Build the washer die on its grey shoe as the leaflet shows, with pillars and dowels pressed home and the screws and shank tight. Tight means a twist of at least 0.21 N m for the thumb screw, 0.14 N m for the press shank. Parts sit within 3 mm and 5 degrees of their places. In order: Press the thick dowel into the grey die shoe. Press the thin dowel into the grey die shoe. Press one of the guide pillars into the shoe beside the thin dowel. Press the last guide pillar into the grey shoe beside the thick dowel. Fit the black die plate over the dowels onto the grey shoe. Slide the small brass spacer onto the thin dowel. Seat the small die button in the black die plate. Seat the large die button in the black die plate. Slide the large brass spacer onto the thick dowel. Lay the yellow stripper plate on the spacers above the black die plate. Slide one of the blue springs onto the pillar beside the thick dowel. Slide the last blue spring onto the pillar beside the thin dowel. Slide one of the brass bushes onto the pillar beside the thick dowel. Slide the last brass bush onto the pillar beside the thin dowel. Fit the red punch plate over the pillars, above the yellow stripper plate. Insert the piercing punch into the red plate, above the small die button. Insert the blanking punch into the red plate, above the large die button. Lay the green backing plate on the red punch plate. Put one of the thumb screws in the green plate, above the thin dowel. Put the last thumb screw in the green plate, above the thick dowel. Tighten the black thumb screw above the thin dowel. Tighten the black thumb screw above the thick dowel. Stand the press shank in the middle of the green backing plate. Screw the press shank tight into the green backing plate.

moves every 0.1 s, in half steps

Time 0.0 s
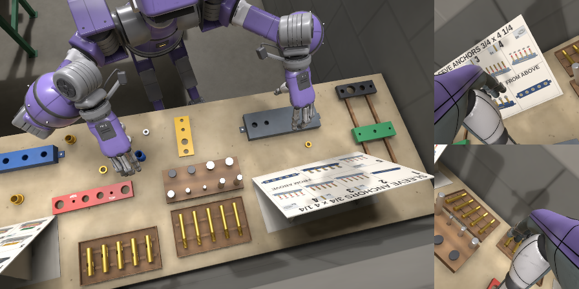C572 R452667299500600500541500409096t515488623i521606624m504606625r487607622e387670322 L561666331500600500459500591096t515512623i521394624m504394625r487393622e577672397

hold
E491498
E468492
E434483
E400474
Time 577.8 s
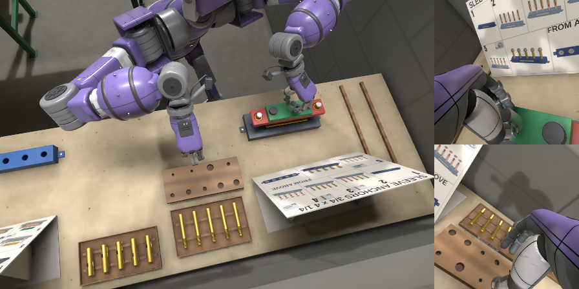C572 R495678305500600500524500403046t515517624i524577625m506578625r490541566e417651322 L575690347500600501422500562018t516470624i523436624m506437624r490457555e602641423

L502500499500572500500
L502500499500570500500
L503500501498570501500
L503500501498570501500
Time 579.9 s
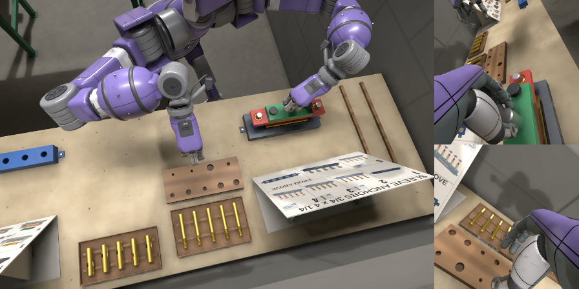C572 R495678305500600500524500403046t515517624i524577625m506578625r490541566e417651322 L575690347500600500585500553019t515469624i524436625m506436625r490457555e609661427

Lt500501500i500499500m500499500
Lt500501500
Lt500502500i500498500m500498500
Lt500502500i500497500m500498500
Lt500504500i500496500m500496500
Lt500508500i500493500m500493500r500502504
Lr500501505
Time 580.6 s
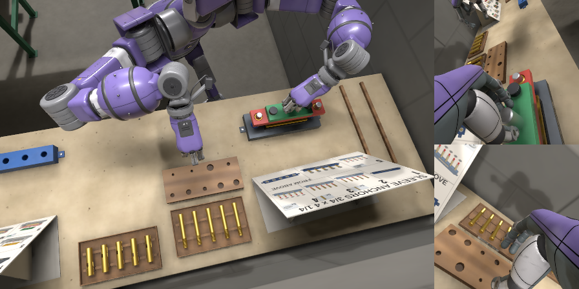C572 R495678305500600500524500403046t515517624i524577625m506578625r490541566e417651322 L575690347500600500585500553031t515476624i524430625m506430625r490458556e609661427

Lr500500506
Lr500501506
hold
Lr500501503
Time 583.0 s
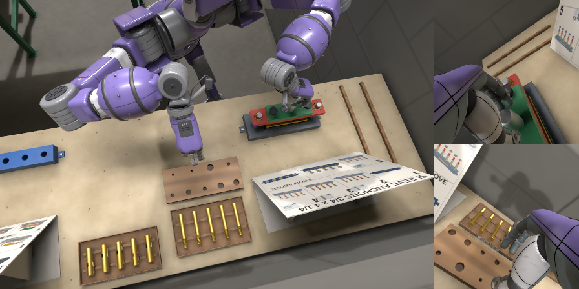C572 R495678305500600500524500403046t515517624i524577625m506578625r490541566e417651322 L575691347500600500404500473039t515480624i524426625m506426625r490459566e588633403

L500498500502428499500e459480467
L500502500500444500500e465484477
L500500500500468500500e477486490
Le488492496
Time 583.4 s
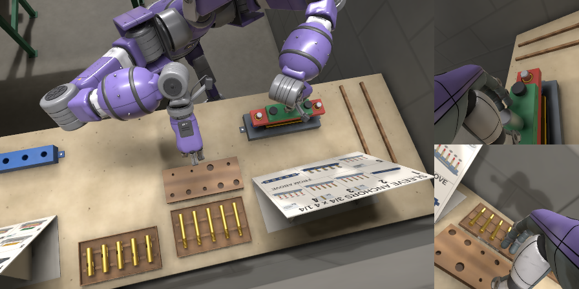C572 R495678305500600500524500403046t515517624i524577625m506578625r490541566e417651322 L575691347500600500428500431039t515480624i524426625m506426625r490459566e580629398

hold
hold
L500500500500500500500t500496500i500503500m500503500
Lt500491500i500509500m500509500
Lt500488500i500511500m500511500
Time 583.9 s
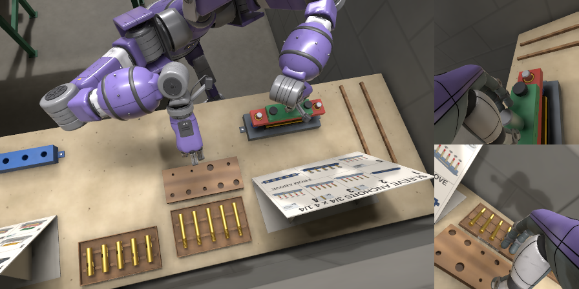C572 R495678305500600500524500403046t515517624i524577625m506578625r490541566e417651322 L575690347500600500428500430035t515478624i524428625m506428625r490459566e580628398

Lt500489500i500512500m500511500
Lt501498499i500500499m500500499
Lt502488495i499503498m500503497r500500498
L500502500t503476490i498508496m499508495r500500497
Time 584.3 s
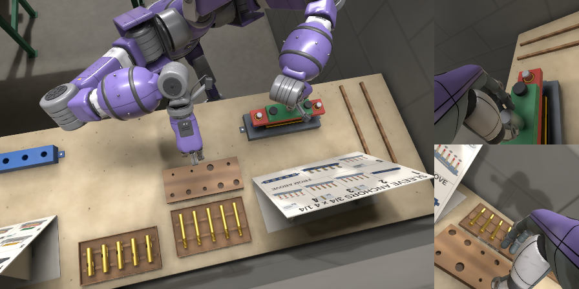C572 R495678305500600500524500403046t515517624i524577625m506578625r490541566e417651322 L575691347500600500428500430020t515471624i524437625m506436624r490459565e580628398

Lt503472489i498511496m499511495r500500497
L503500501500504500500t503474490r500500497
L501500502500512500500t503473490i498513496m500512496r500500497
L501498502500524500500
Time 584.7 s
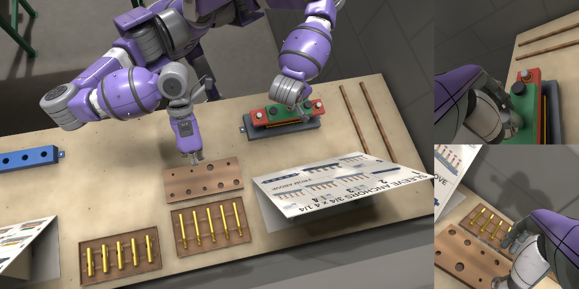C572 R495678305500600500524500403046t515517624i524577625m506578625r490541566e417651322 L575691347500600500426500433017t515469623i523438624m505437624r490459561e580628398

L501498502500540500500t502473489r500499497
L503500501500552500500
L503500501500558500500
L501500502500562500500r500499498e521490537
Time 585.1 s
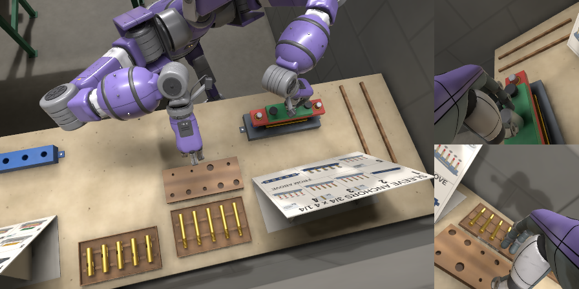C572 R495678305500600500524500403046t515517624i524577625m506578625r490541566e417651322 L575691347500600501408500461017t516469624i523438624m506438624r490458558e583627402

L503498501500566500500e523490543
L503498501500568500500e533502545
L503500501500566500500e546524542
L503500501499566503500e552534544
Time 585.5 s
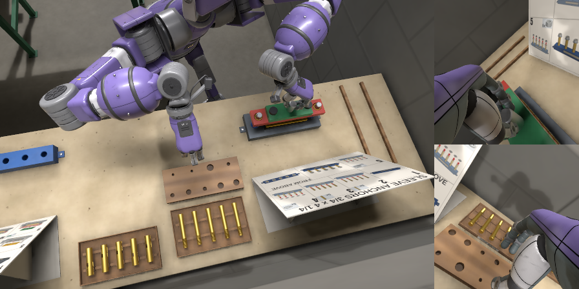C572 R495678305500600500524500403046t515517624i524577625m506578625r490541566e417651322 L575691347501600501400501507017t516469624i523438625m506438624r490457556e590628410

L503500501499564503500e552544544
L503500501500566500500e552554546
L503500501500568500500t500473489r500499499e549554548
L503500501500566500500e545556549
